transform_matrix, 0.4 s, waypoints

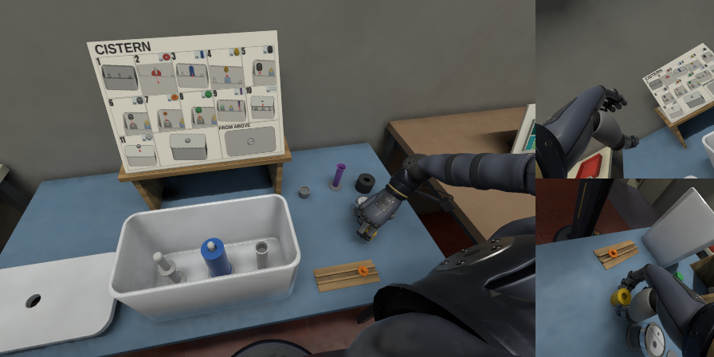R 299 -456 30, 0 0 -100, -16 99 0, 25, tips 15 27 124, 24 67 126, 7 67 125, -9 40 62, -21 39 56. L 458 311 502, 47 -36 -81, -77 28 -57, 65, tips 15 -7 124, 21 -87 125, 4 -86 125, -12 -87 122, -27 -88 110. Base. Head -26 49. Camera 120 -34 669, 59 -28 -76, -44 -90 0
right matrix: -0.988 -0.155 0.001 0.299 -0.155 0.988 -0.002 -0.456 -0.001 -0.002 -1.000 0.030; gripper: 0.025; thumb: 0.015 0.027 0.124; index: 0.024 0.067 0.126; middle: 0.007 0.067 0.125; ring: -0.009 0.040 0.062; little: -0.021 0.039 0.056
left matrix: -0.432 -0.770 0.469 0.458 -0.890 0.280 -0.360 0.311 0.146 -0.573 -0.806 0.502; gripper: 0.065; thumb: 0.015 -0.007 0.124; index: 0.021 -0.087 0.125; middle: 0.004 -0.086 0.125; ring: -0.012 -0.087 0.122; little: -0.027 -0.088 0.110
base: 0.000 0.000 0.000
head: -0.452 0.861

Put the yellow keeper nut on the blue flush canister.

right matrix: -0.953 -0.302 0.017 0.318 -0.301 0.952 0.048 -0.440 -0.031 0.041 -0.999 0.086; gripper: 0.010; thumb: 0.017 0.043 0.120; index: 0.022 0.057 0.123; middle: 0.006 0.058 0.122; ring: -0.009 0.040 0.058; little: -0.021 0.040 0.053
left matrix: -0.432 -0.770 0.469 0.458 -0.890 0.280 -0.360 0.312 0.146 -0.573 -0.806 0.502; index: 0.021 -0.087 0.126; middle: 0.004 -0.087 0.125; little: -0.027 -0.089 0.110
head: -0.449 0.861
